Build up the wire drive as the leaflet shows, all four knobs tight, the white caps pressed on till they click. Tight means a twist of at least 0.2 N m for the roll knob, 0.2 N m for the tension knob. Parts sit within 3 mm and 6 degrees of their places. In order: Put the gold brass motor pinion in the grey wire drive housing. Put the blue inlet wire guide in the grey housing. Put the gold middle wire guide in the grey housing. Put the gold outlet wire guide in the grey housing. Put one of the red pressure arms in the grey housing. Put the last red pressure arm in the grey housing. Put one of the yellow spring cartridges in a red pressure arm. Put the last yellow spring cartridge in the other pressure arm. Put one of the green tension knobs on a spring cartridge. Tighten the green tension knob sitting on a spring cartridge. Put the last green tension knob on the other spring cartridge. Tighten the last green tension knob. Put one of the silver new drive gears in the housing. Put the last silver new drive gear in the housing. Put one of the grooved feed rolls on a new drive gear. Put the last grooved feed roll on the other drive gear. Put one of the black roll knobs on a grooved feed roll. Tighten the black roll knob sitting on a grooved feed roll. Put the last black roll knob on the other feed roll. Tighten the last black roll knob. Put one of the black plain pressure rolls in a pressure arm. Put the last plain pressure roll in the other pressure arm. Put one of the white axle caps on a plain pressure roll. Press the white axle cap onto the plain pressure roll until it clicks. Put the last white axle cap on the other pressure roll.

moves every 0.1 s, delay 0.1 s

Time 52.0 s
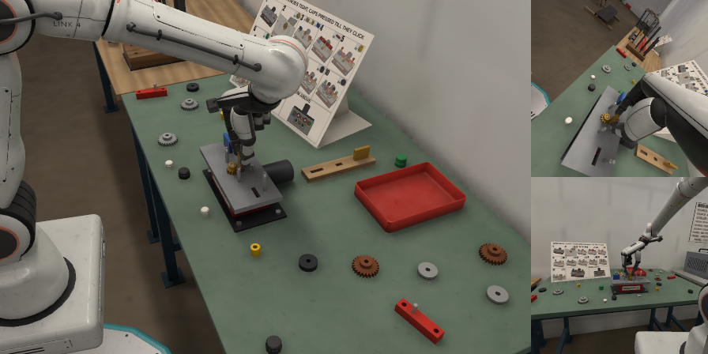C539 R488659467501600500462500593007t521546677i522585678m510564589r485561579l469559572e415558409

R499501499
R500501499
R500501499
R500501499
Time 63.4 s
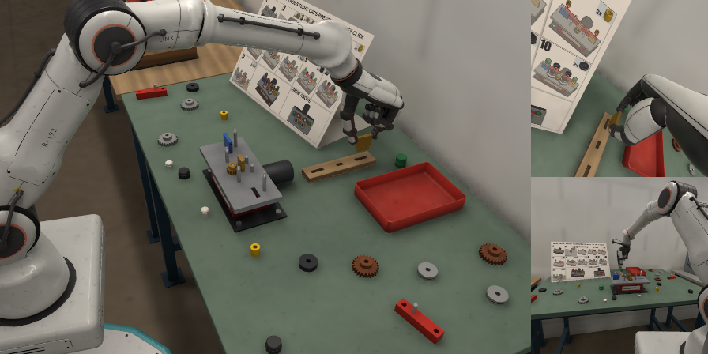C539 R560666494500600498592500538018t521540676i521596678m510564589r485561579l469559572e442576428

R499494499
R499489499
R499482499
R499477499
R497471497500498500500
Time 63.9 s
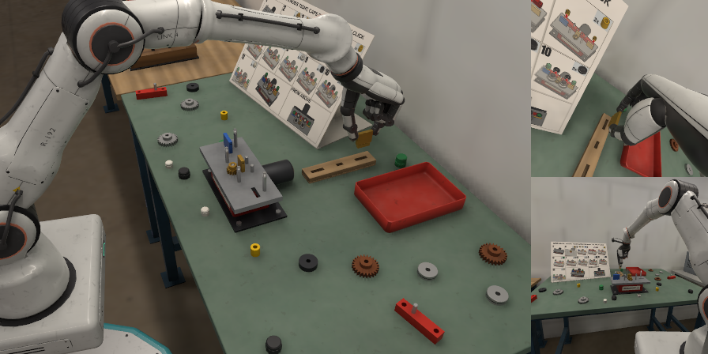C539 R559662494500600499593500538018t521540676i521596678m510564589r485561579l469559572e441575428

R493469494500495500500
R486472488500490500500
R480480483500486500500
R478488481500484500500
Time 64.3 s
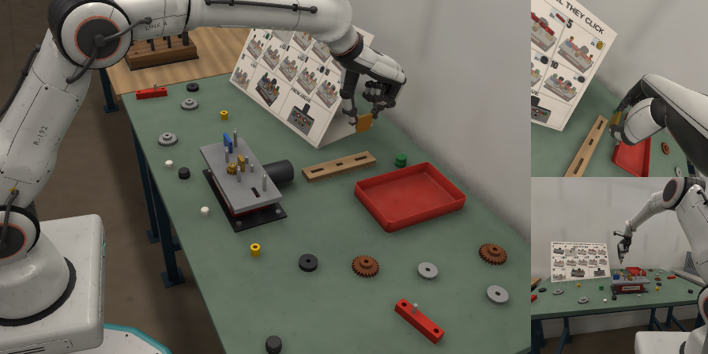C539 R556650491501600498589500545018t521540676i521596678m510564589r485561579l469559572e437571425

R477494482500484501500
R476496482500484502500
R476496482500484501500
R477495481500483501500
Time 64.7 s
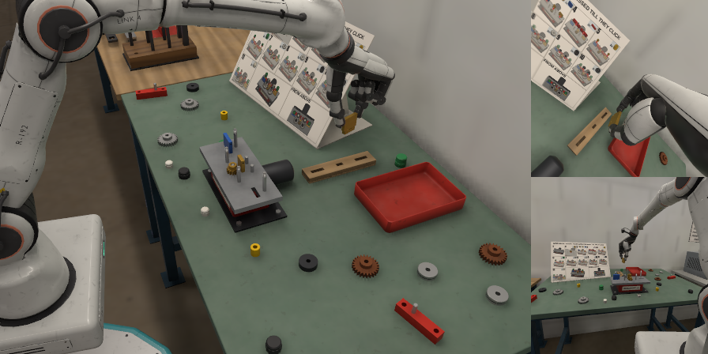C539 R546647484502600498576500565018t521540676i521596678m510564589r485561579l469559572e430565418

R476495481500483501500
R477496481500484502500
R476497481500484502500
R477497481500484501500
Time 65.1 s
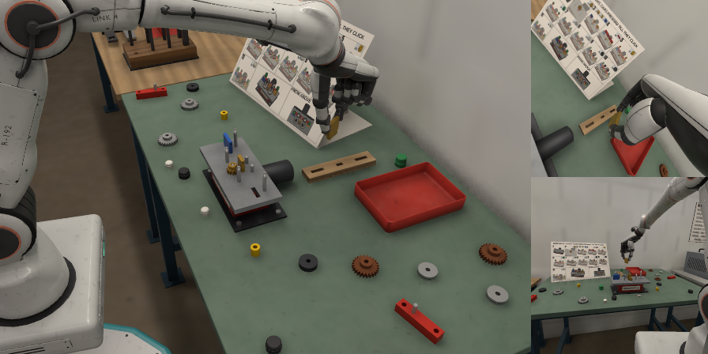C539 R536645477503600499557499582018t521540676i521596678m510564589r485561579l469559572e424562413

R477497482500484501500
R476496482500484502500
R476496481500483502500
R476495482500483501500
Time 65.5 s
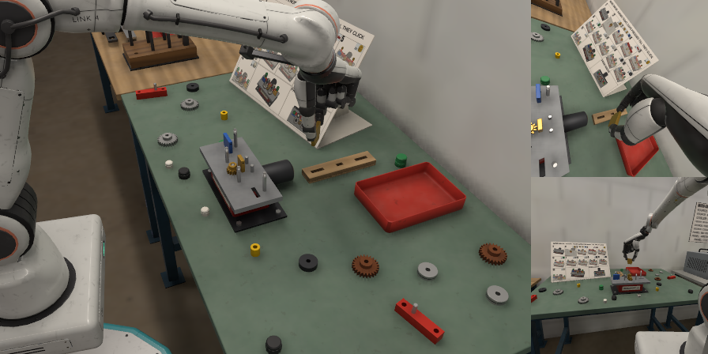C539 R526644470504600499535499594018t521540676i521596678m510564589r485561579l469559572e420560409

R477496482500484502500
R477496483499484502500
R477497483499484502500
R477497483499484502500
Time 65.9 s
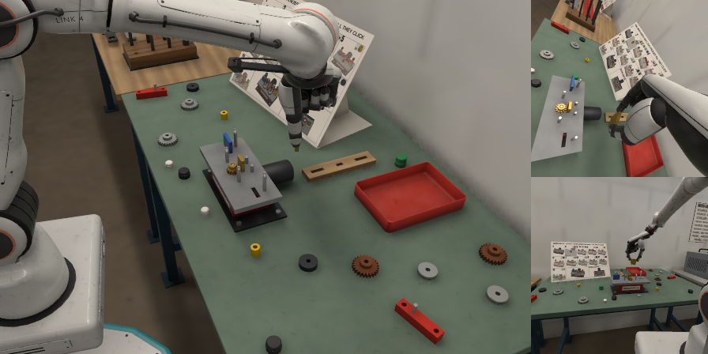C539 R516642462504600501511499599018t521540676i521596678m510564589r485561579l469559572e416558406

R477497482499484502500
R477496482499483502500
R478496483500483502500
R478497482500484501500
